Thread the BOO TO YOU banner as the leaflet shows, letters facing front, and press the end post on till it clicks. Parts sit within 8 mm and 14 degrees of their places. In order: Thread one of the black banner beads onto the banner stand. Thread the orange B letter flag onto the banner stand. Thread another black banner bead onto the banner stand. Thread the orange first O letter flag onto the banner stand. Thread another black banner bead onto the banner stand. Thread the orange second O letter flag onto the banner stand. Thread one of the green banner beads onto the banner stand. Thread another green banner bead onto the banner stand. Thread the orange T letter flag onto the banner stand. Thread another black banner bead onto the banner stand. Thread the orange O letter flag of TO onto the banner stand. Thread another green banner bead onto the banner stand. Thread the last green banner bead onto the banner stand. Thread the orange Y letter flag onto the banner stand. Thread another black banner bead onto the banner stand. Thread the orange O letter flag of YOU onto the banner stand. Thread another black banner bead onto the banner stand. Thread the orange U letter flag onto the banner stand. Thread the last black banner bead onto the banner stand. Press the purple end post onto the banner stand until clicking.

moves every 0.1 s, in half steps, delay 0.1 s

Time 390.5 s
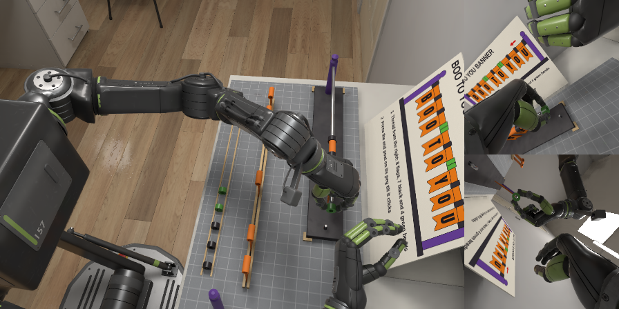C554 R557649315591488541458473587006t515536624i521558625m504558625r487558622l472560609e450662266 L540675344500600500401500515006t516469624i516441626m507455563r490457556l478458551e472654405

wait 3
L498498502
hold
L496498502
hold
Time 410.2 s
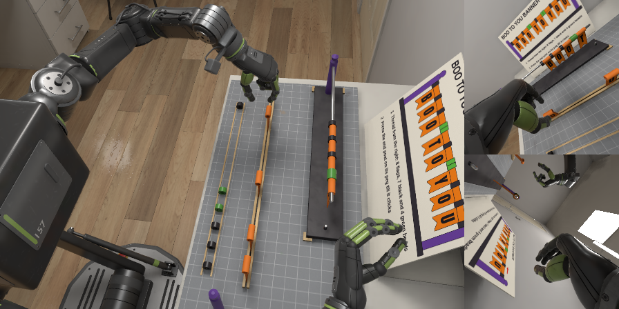C554 R557649315591489541458473587006t515536624i521558625m504558625r487558622l472560609e450662266 L505671420500600500401500515017t515476625i515430625m506457574r490460566l479461559e424647468

L453510570
L458522564e418426509
L462538557
L472558541
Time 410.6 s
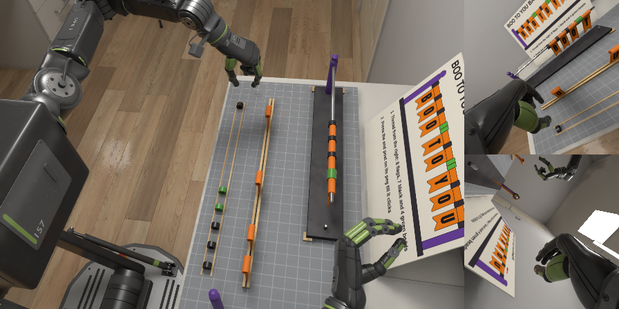C554 R557649315591488541458474587006t515536624i521558625m504558625r487558622l472560609e450661267 L495674436500600500401500515017t515476625i515430625m506457574r490460566l479461559e403630473

L483572525
L492570512
L496564504
L498554500
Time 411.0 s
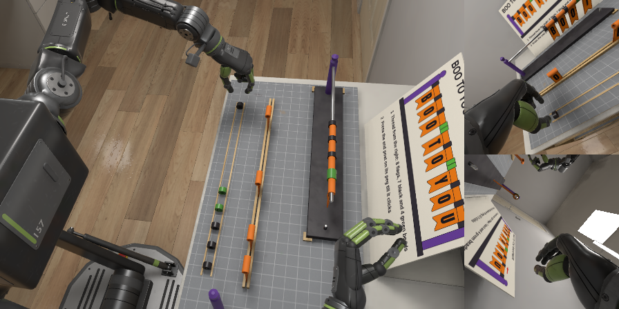C554 R557650315591489541458473587006t515536624i521558625m504558625r487558622l472560609e450661267 L492689443500600500401500515017t515476625i515430625m506457574r490460566l479461559e398625473

L498546500
L498534500
L498524500
L498512500
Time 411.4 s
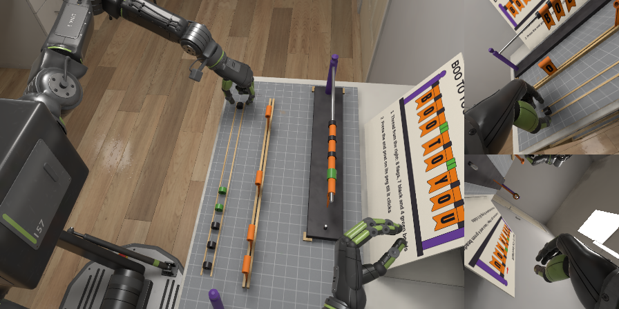C554 R557649315591489541458473587006t515536624i521558625m504558625r487558622l472560609e450661267 L492700443500600500401500515017t515476625i515430625m506457574r490460566l479461559e400627473

L498506500
hold
hold
hold
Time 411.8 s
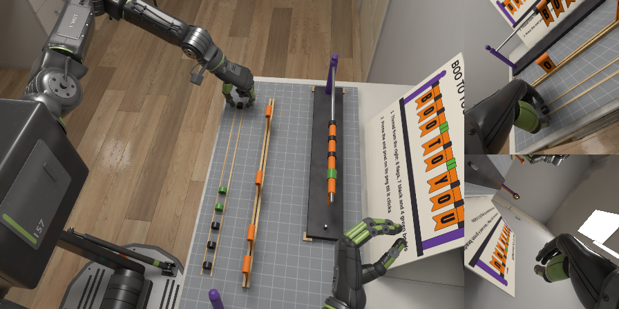C554 R557649315591489541458473587006t515536624i521558625m504558625r487558622l472560609e450661267 L492702443500600500401500515017t515476625i515430625m506457574r490460566l479461559e401628473

hold
hold
L498496498
L498496496
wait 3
Lt500494500i500504501
hold
Lt500494500i500505500
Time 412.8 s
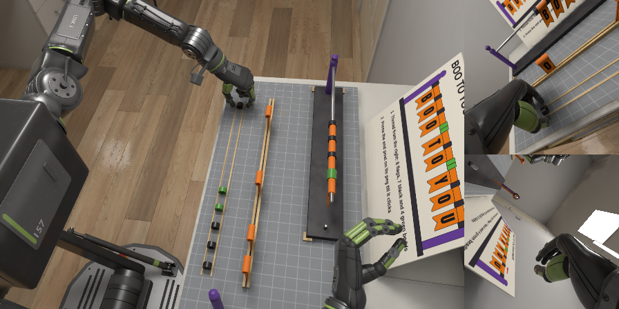C554 R557649315591489541458473587006t515536625i521558625m504558625r487558622l472560609e450661267 L492702443500600500401500515016t515475625i515431625m506457574r490460566l479461559e401628473

Lt499495500i500507500
Lt500495500i501507500
Lt500495500i501507500
Lt501496498i501505498
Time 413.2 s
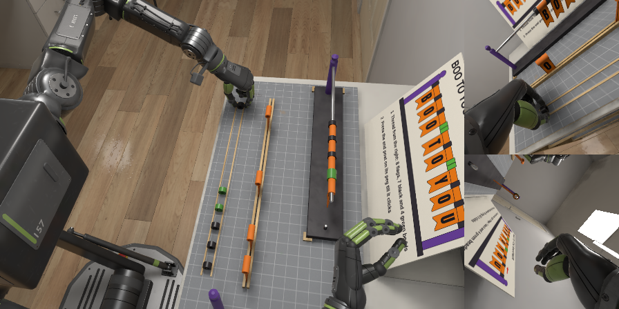C554 R557649315591489541458473587006t515536624i521558625m504558625r487558622l472560609e450661267 L492702443500600500401500515006t515468625i515437626m506456574r490460566l479461559e401628473

Lt501491497i501509497m500500498r500500498l500499499
Lt501487495i501512495m500500497r500500497l500500497
Lt501487496m500500497l501500497
Lm500500497r500500497l501500497
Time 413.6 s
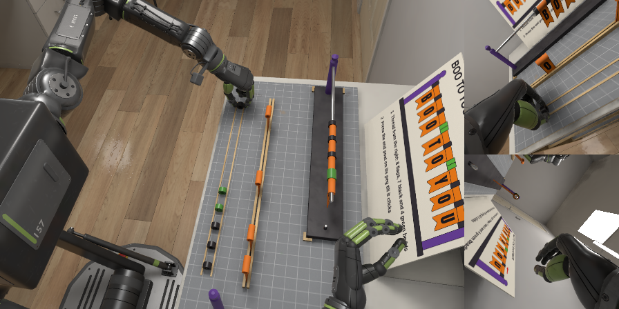C554 R557649315591489541458473587006t515536624i521558625m504558625r487558622l472560609e450661267 L492702443500600500401500515005t515468624i515439626m507456573r490459564l479461558e401628473

Lt501489497m500500497r500500497l501499498
Lm500500497l500500498
L498492498m500500497r500499497l500500498
L496486498
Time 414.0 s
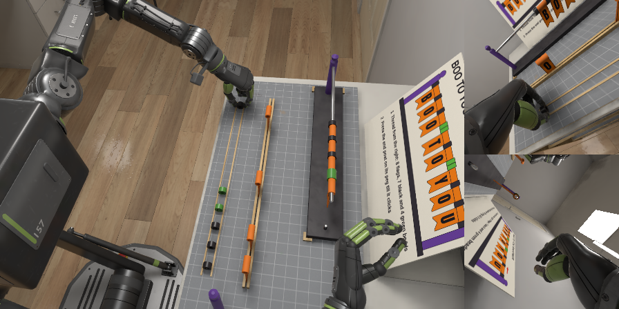C554 R557649315591489541458473587006t515536624i521558625m504558625r487558622l472560609e450661267 L492702443500600500401500515005t515468624i515439625m507456569r490459561l480460554e401628473

L496478498t501488497i502511497m500500497r500499497l500499498
L496470498
L498460498t501488496m500500497r500499498
L498450498
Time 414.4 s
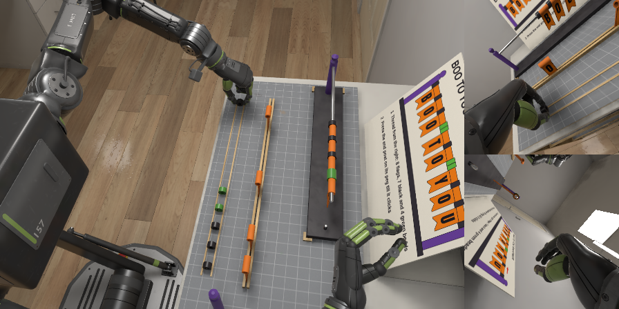C554 R557649315591489541458473587006t515536624i521558625m504558625r487558622l472560609e450661267 L491698443500600500401500515005t515467624i516439626m507456566r490458557l479460552e400626473

L500440498m500499498r500499499l500499499
L502436490
L507432472
L512436452
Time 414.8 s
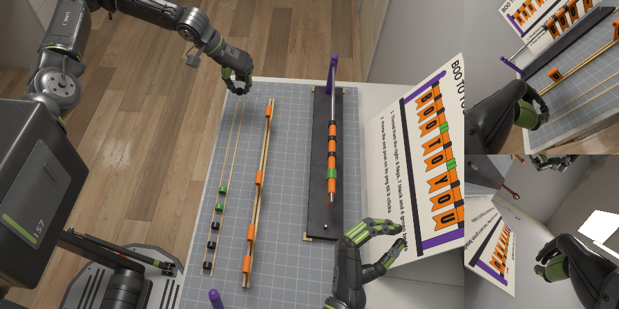C554 R557649315591488541458473587006t515536624i521558625m504558625r487558622l472560609e450661267 L492686442500600500401500515005t515467624i516439626m507455563r490457556l479459551e398625473

L521458433
L525480419
L525490415
L523492415
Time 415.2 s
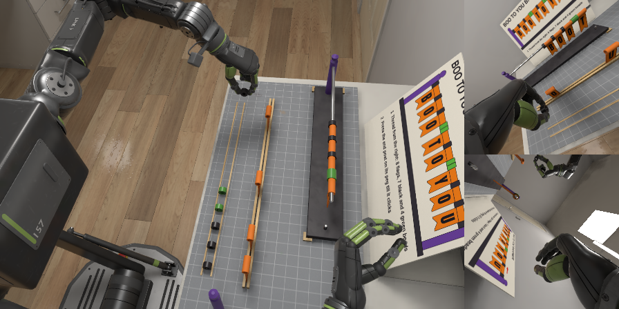C554 R557649315591489541458473587006t515536624i521558625m504558625r487558622l472560609e450661267 L496677429500600500401500515005t515467624i516439626m507455563r490457556l479459551e407634473

L523494413
L525496411
L523498411
L523498411
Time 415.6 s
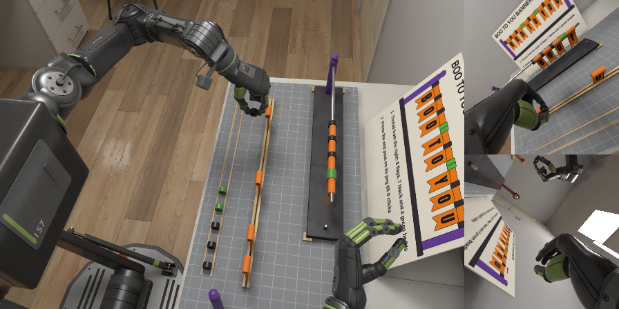C554 R557649315591489541458473587006t515536624i521558625m504558625r487558622l472560609e450661267 L502676410500600500401500515005t515467624i516439626m507455563r490457556l479459551e427651466

L525496411
L527496411
L527494413
L527494413e567508430
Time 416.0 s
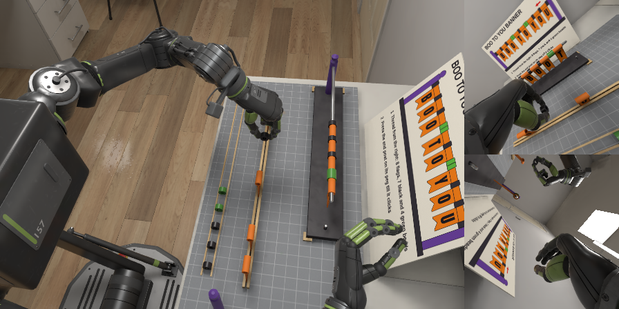C554 R557649315591489541458473587006t515536624i521558625m504558625r487558622l472560609e450661266 L508676390500600500401500515005t515467624i516439626m507455563r490457556l479459551e445660452

L529494413
L527494413
L525494413t502489497l500499500
L523496413
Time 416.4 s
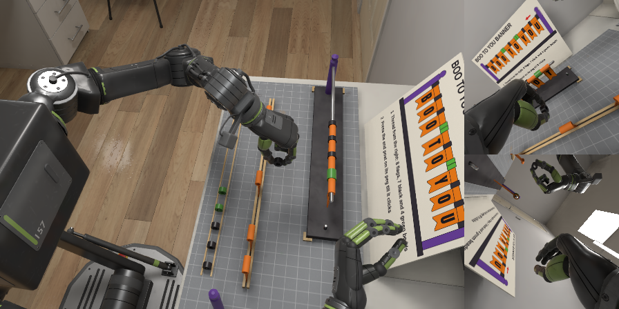C554 R557649315591489541458473587006t515536624i521558625m504558625r487558622l472560609e450662266 L515675371500600500401500515005t515467624i516439626m507455563r490457556l479459551e459661436

L525494415
L529494417
L537496423
L545498434
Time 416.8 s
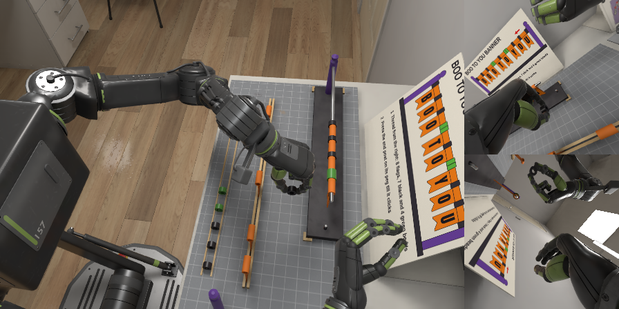C554 R557649315591488541458473587006t515536625i521558625m504558625r487558622l472560609e450662266 L521674352500600500401500515005t516467624i516439626m507455563r490457556l479458551e468660418

L550498456
L553498476
L550498492
L542498504
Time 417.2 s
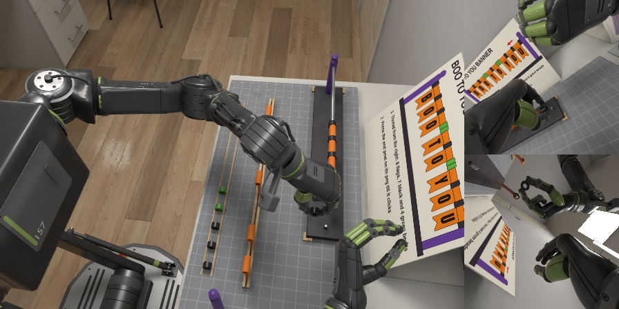C554 R557649315591488541458473587006t515536624i521558625m504558625r487558622l472560609e450662266 L532674341499600500401499515005t516467624i516439626m507455563r490457556l479458551e471656405

L527498515
L515498521
L505500518e500496512
L500500508
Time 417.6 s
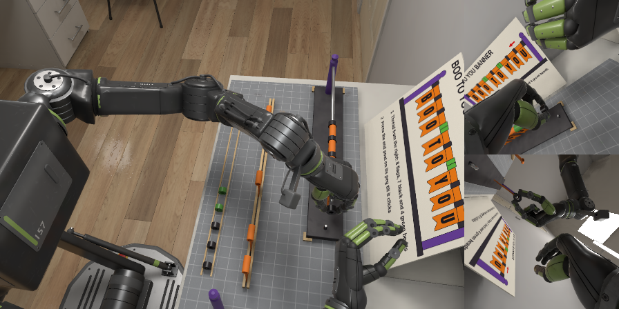C554 R557649315591488541458473587006t515536624i521558625m504558625r487558622l472560609e450662266 L539675343500600500401500515005t516467624i516439626m507455563r490457556l479458551e472655404

hold
hold
L496498502
L496500504
L496500506
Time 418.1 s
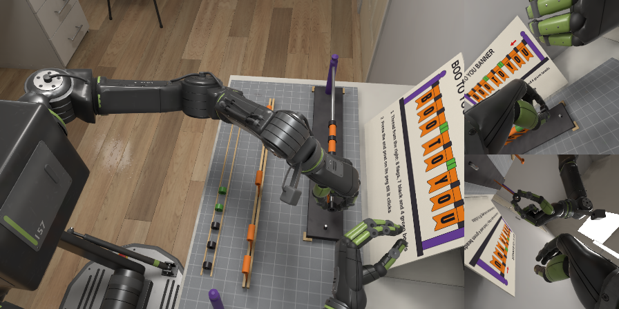C554 R557650315591488541458473587006t515536625i521558625m504558625r487558622l472560609e450662266 L540675344500600500401500515005t516467624i516439626m507455563r490457556l479458551e472654405

L496498506
L498498506
L498498506
L500498508
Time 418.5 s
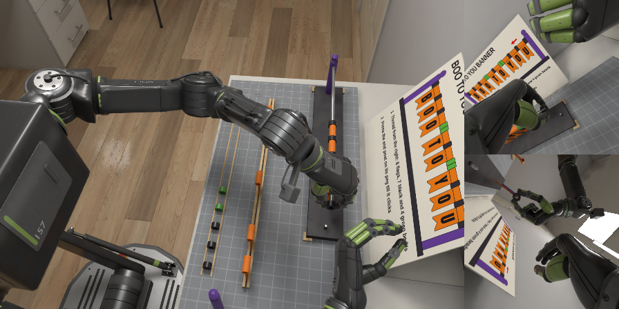C554 R557649315591488541458473587006t515536624i521558625m504558625r487558622l472560609e450662266 L539675346500600500401500515005t516467624i516439626m507455563r490457556l479458551e471655407

L500498508
L498498508
L498498506
L498498510
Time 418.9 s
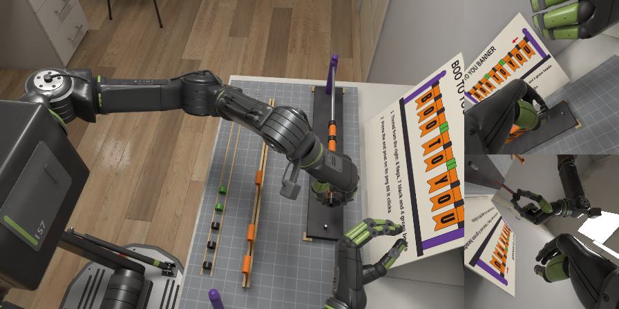C554 R557649315591488541458473587006t515536624i521558625m504558625r487558622l472560609e450662266 L540675347500600500401500515005t516467624i516439626m507455563r490457556l479458551e471655408

L497498514
L499496518
L501496520
L501498518
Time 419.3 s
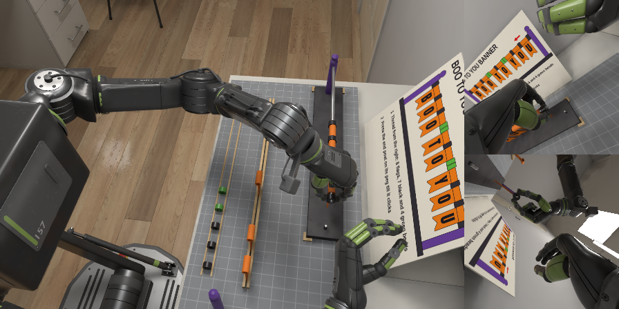C554 R557649315591488541458473587006t515536624i521558625m504558625r487558622l472560609e450662266 L540675350500600500401500515005t516467624i516439626m507455563r490457556l479458551e471655410

L500500512
L498498508
L498496506
L498496504
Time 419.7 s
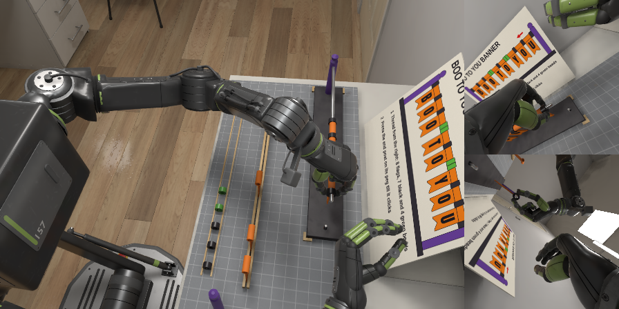C554 R557649315591488541458473587006t515536624i521558625m504558625r487558622l472560609e450662266 L541675353500600500401500515005t516467624i516439626m507455563r490457556l479458551e470656412

L498498502
hold
hold
Li502513496
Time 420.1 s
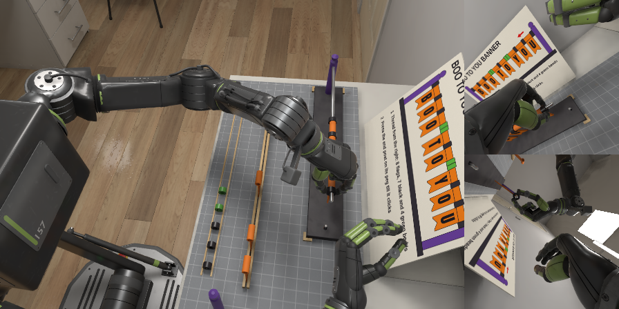C554 R557649315591488541458473587006t515536624i521558625m504558625r487558622l472560609e450662266 L541675354500600500401500515005t516467624i516439626m507455563r490457556l479458551e470656412

hold
Lt501495499i501506498
Lt500499500i499500500
Lt500502500i500498500
Lt500504500i500496500
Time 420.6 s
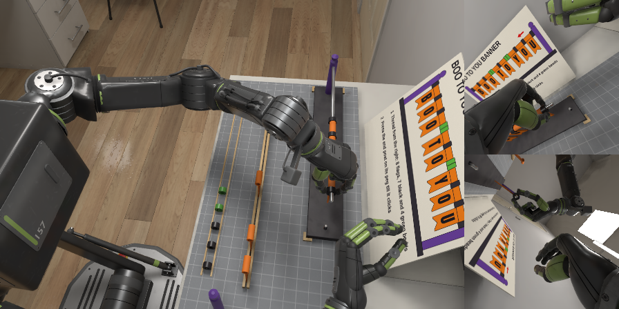C554 R557649315591488541458473587006t515536625i521558625m504558625r487558622l472560609e450662266 L541675354500600500401500515007t516468624i515438626m507455563r490457556l479458551e470656412

Lt500506500i500494500m500501503r500501502l500501502
Lm500501507r500501505l500502504
Lt499503500i499498500m500502507r500502506l500502504
Lm499500506r500502506l500501505
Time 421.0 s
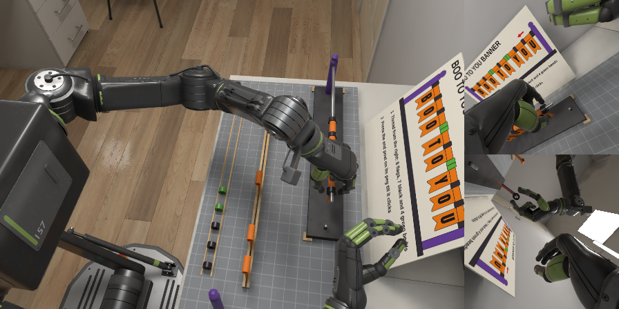C554 R557649315591488541458473587006t515536624i521558625m504558625r487558622l472560609e450662266 L541675354500600500401500515015t516474624i515432626m507456568r490458560l479459554e470656412

Lm499500502r500501505l500501504
Lm500500502l500501503
L498494500m500500502l500501502
L498488498m500500502
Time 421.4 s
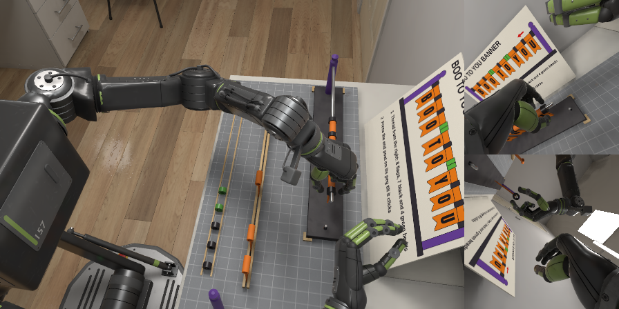C554 R557649315591488541458473587006t515536624i521558625m504558625r487558622l472560609e450662266 L541675354500600500401500515015t515474624i515432626m506457572r490460566l479461559e470656412

L498480500m500500502
L498470502
L496464508
L491458514
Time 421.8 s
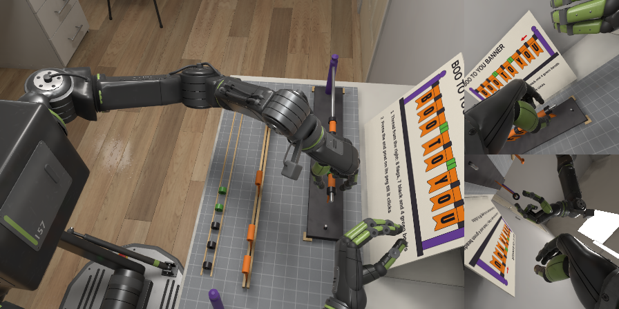C554 R557649315591488541458473587006t515536624i521558625m504558625r487558622l472560609e450662266 L541671354500600500401500515015t515474624i515432626m506457574r490460566l479461559e471654412

L485466529
L478486549
L469502567
L463508579e469514573
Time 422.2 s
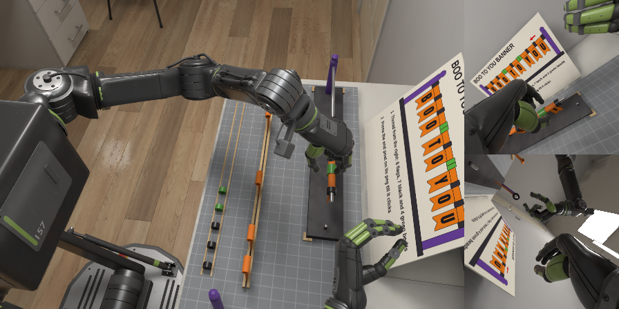C554 R557649315591488541458473587006t515536624i521558625m504558625r487558622l472560609e450662266 L537666363500600500401500515015t515474624i515432626m506457574r490460566l479461559e470652417

L461508581
L459508581
L459508581
L461506581
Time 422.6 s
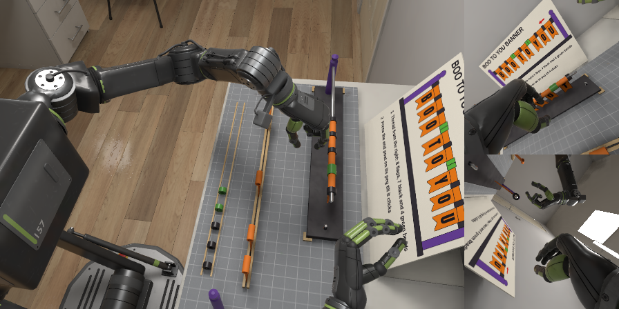C554 R557650315591489541458473587006t515536624i521558625m504558625r487558622l472560609e450661266 L529668381501600500401501515015t515474624i515432626m506457574r490460566l479461559e461655434

L463506583
L465508583
L463508583
L461506583
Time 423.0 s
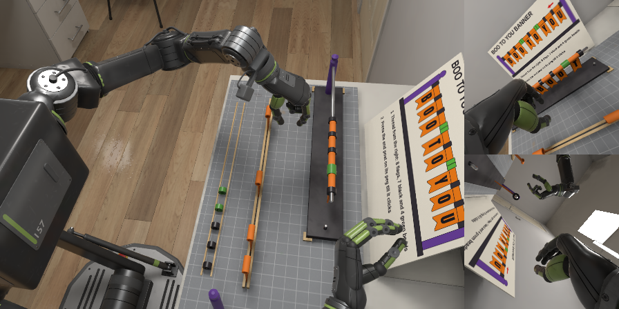C554 R557649315591489541458473587006t515536624i521558625m504558625r487558622l472560609e450661266 L522670400500600500401501515015t515474624i515432626m506457574r490460566l479461559e450656449

L459508581
L461512577
L468524565
L474540547
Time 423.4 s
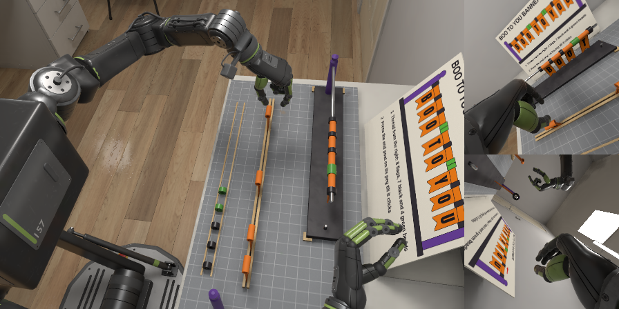C554 R557649315591489541458473587006t515536624i521558625m504558625r487558622l472560609e450661266 L514673418501600500401501515015t515474624i515432626m506457574r490460566l479461559e434653462

L485548527
L494546512
L498540502
L498532500
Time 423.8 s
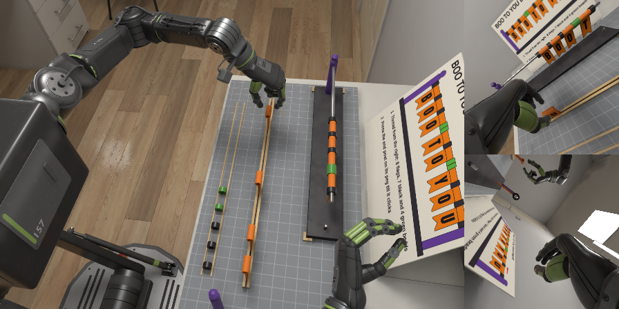C554 R557649315591489541458473587006t515536624i521558625m504558625r487558622l472560609e450661267 L511684423500600500401500515015t515474624i515432626m506457574r490460566l479461559e424651468

L498520500
L496510498
L498504498
L498500498
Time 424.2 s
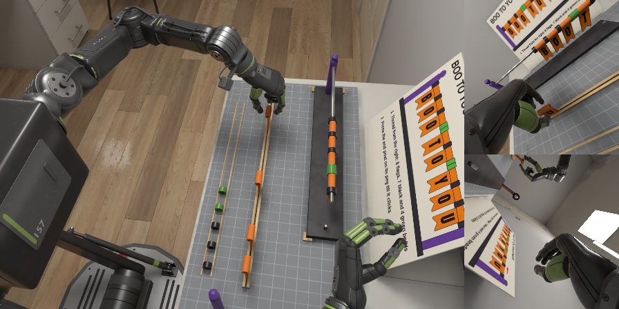C554 R557649315591488541458473587006t515536624i521558625m504558625r487558622l472560609e450661266 L511688423500600500401500515015t515474624i515432626m506457574r490460566l479461559e423651468

hold
hold
Lt500495500i501507500
hold
Lt500495500i501508499
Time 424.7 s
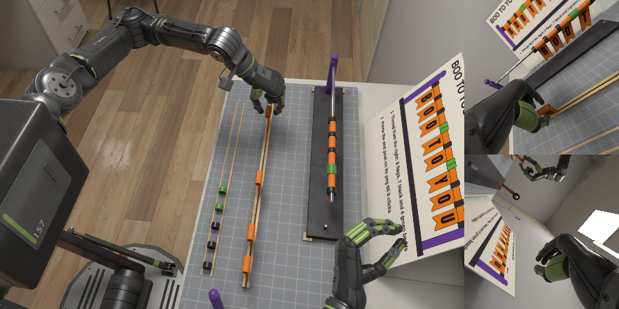C554 R557649315591489541458473587006t515536624i521558625m504558625r487558622l472560609e450661266 L511689423500600500401500515011t515472624i515435626m506457574r490460566l479461559e423651468

Lt500496500i500507500
Lt500496500i500506500
Lt500495500i501506500
Lt500497499i501505498
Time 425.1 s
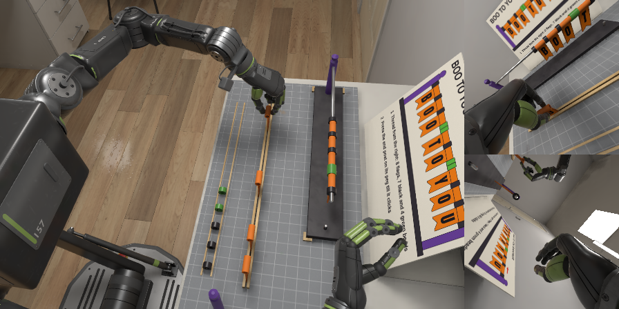C554 R557649315591489541458473587006t515536624i521558625m504558625r487558622l472560609e450661266 L511689423500600500401500515004t515468625i516442626m506457574r490460566l479461559e423651468

Lt501492497i502509496m500500498r500500498l500499498
Lt501488496i502512495m500500497r500500497l501500497
Lm500500497r500500497l501500497
Lm500500497r500500497l501500498
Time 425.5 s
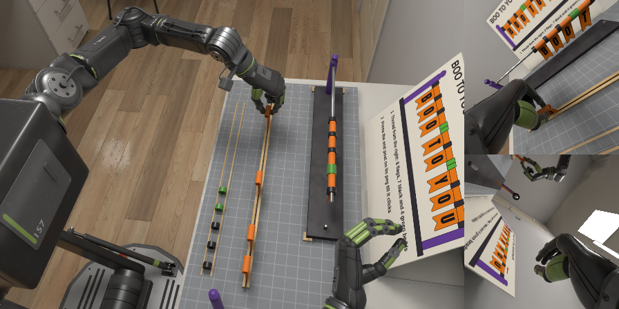C554 R557649315591489541458473587006t515536624i521558625m504558625r487558622l472560609e450661266 L511689423500600500401500515002t515468624i516443625m506457572r490460563l479461557e423651468

L498494498m500500497r500500497l500500498
L498492498m500500497r500500497l500500498
L498486498
L498476498m500500497r500499497l500499498
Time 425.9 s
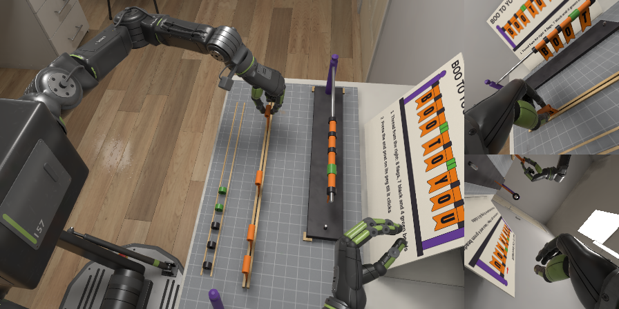C554 R557649315591489541458473587006t515536624i521558625m504558625r487558622l472560609e450661266 L511688423500600500401500515002t515468624i516444625m506457568r490460560l479461554e423651468

L498464498
L498454494i501510496m500500497r500499498l500499498
L507456480e531504487
L521466461m500499498r500499499l500499499
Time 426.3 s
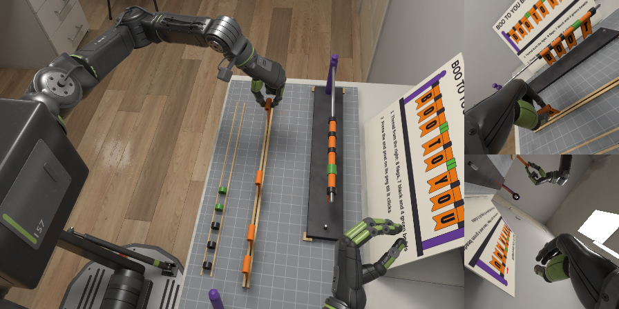C554 R557649315591488541458473587006t515536624i521558625m504558625r487558622l472560609e450661266 L512680422500600500401500515003t515468624i516444625m507457565r490459557l479460552e425651467

L534476441
L541486427
L539492417m500499499r500499499l500499499
L531492411
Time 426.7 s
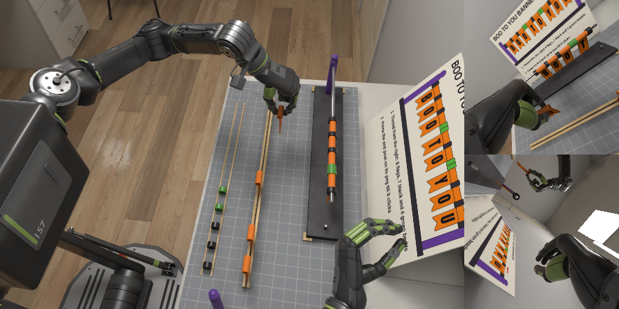C554 R557650315591489541458473587006t515536624i521558625m504558625r487558622l472560609e450662266 L520676409500600500401500515003t515467624i516443625m507455564r490458557l479459551e438656459

L522492407
L512494406
L504496404
L502500406
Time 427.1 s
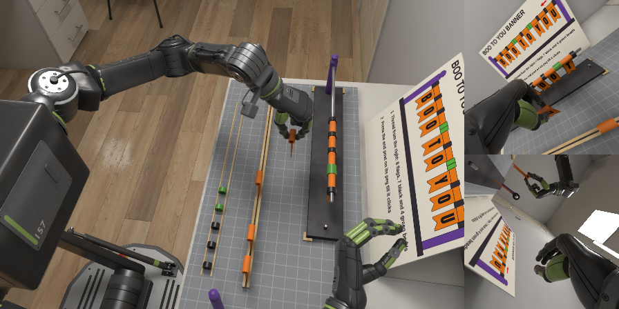C554 R557649315591488541458473587006t515536624i521558625m504558625r487558622l472560609e450662266 L524675389500600500401500515003t515467624i516444625m507455563r490457556l479458551e452659446

L501500408
L501498408
L502496406e539494433
L502496406
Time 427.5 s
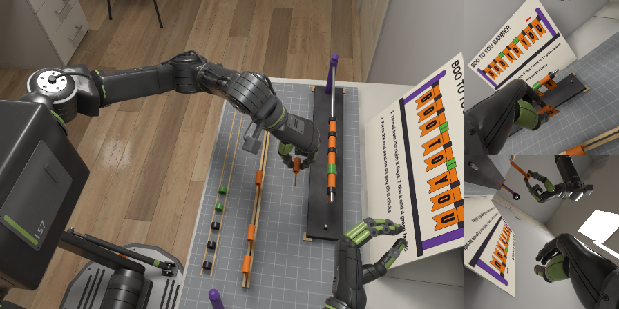C554 R557650315591489541458473587006t515536624i521558625m504558625r487558622l472560609e450662266 L525676368500600500401500515003t515467624i516444625m507455563r490457556l479458551e462661432

L504494406t502488497
L505494408
L515494423
L530494441
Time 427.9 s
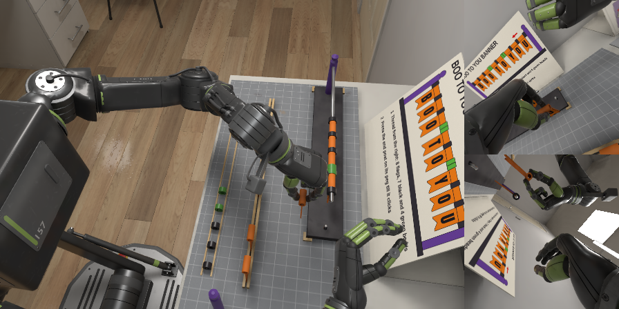C554 R557649315591488541458473587006t515536624i521558625m504558625r487558622l472560609e450662266 L526675348500600500401500515003t515467624i516443625m507455563r490457556l479458551e469659415

L539498463
L543500482
L538500495
L530498503
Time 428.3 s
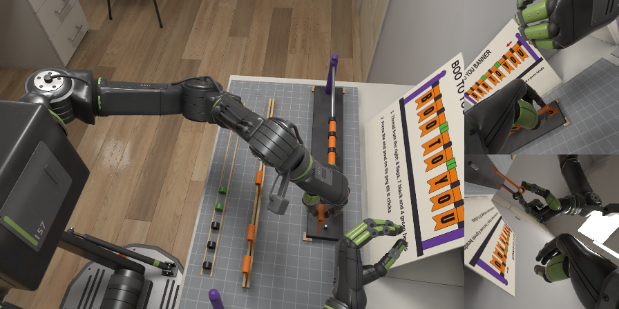C554 R557649315591488541458473587006t515536624i521558625m504558625r487558622l472560609e450662266 L535675340499600500401499515003t515467624i516443625m507455563r490457556l479458551e472656404

L518496507
L508496508
L502498506
hold
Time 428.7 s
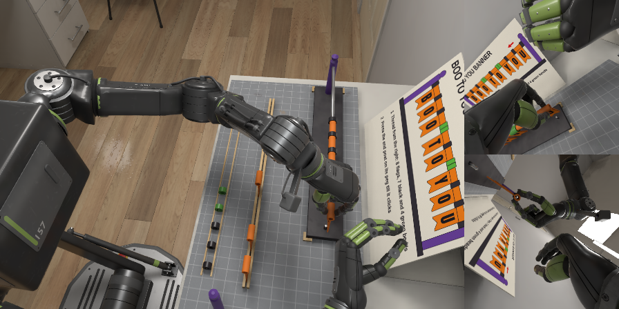C554 R557649315591488541458473587006t515536624i521558625m504558625r487558622l472560609e450662266 L539675342500600500401500515003t515467624i516443625m507455563r490457556l479458551e472655403

hold
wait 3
L496498502
hold
hold
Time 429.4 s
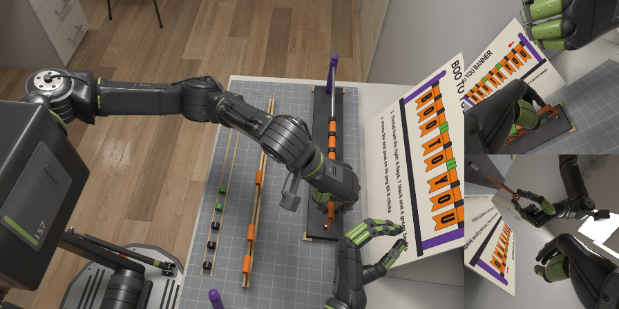C554 R557649315591488541458473587006t515536624i521558625m504558625r487558622l472560609e450662266 L539675342500600500401500515003t515467624i516443625m507455563r490457556l479458551e472655403

L498498500
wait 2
L498498500
L500498502
L500498504
L500498506
L500498508
